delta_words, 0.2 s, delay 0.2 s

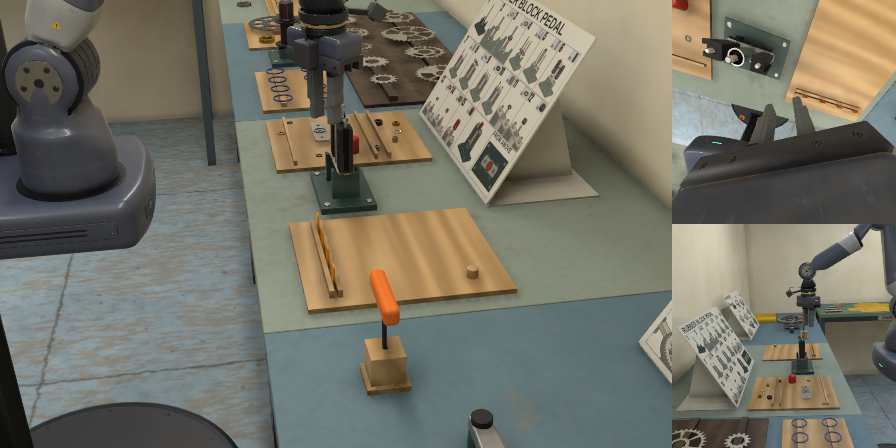R -23 430 1150, 0 100 0, 69 1 -73, 27. Base. Camera 1456, -1 47 88, 100 2 0

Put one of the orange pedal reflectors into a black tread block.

R left 6 down 15 near 32 cw 16 B500500500
